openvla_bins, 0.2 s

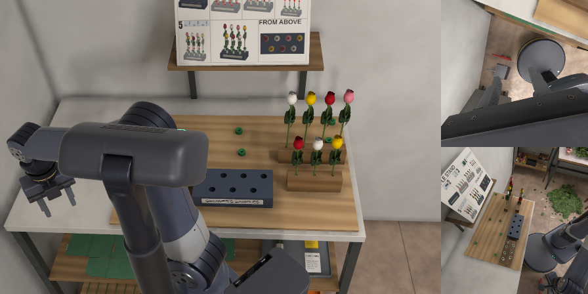R -399 146 1175, 5 70 72, 85 -40 33, 53. Base. Camera 2014, -5 -69 -72

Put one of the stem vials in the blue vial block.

150 117 148 128 141 142 79 128 128 128
